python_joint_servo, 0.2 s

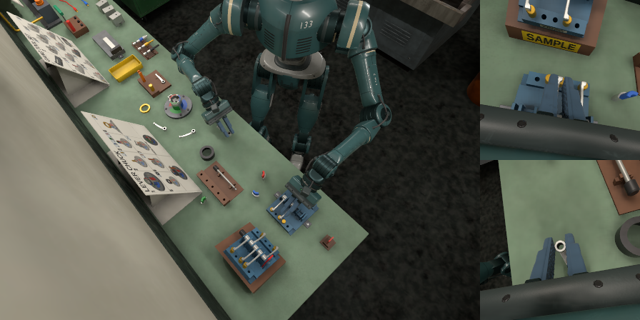R joints 23 49 -30 123 -115 68 -10, 434 -141 56, 36 57 -74, 83 -55 -1, 16. L joints 54 31 -48 75 -125 50 0, 685 162 71, 67 -38 -64, -50 -87 0, 8. Torso joints 435. Base. Camera 977 170 1062, -39 -20 -90, -32 94 -7
right.servo_j([0.403, 0.849, -0.519, 2.148, -2.003, 1.185, -0.176])
right.gripper.move(0.016)
left.servo_j([0.943, 0.534, -0.832, 1.312, -2.184, 0.878, -0.005])
left.gripper.move(0.008)
torso.move(0.435)
base.move(0.000, 0.000, 0.000)

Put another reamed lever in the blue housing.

right.servo_j([0.516, 0.793, -0.506, 2.143, -1.974, 1.295, 0.004])
right.gripper.move(0.000)
left.servo_j([0.973, 0.545, -0.819, 1.383, -2.203, 0.961, 0.092])
left.gripper.move(0.016)
